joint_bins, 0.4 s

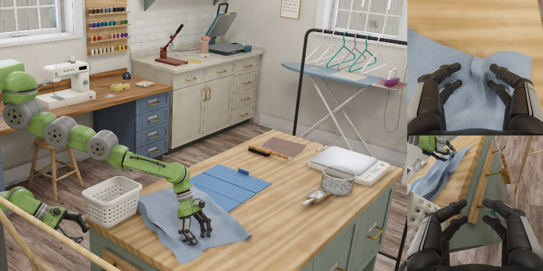R joints -51 -46 80 60 -4 -45 155, 445 180 936, 66 53 -53, 28 -83 -48, 28, tips 19 -22 146, 18 22 147, -18 22 147, -18 -22 147. L joints 27 70 -3 15 37 -67 70, 764 470 927, 50 -4 -86, -9 -100 0, 52, tips 18 34 147, 18 -34 147, -18 -34 147, -18 33 147. Torso joints 729. Camera 1706 -711 1924, -58 73 -36, 77 64 5

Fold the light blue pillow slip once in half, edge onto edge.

128 128 128 128 128 128 128 57 128 128 128 128 128 128 128 128 128 128 128 128 128 126 130 128 128 127 128 70 128 122 128 128 133 128 128 133 128 128 123 128 128
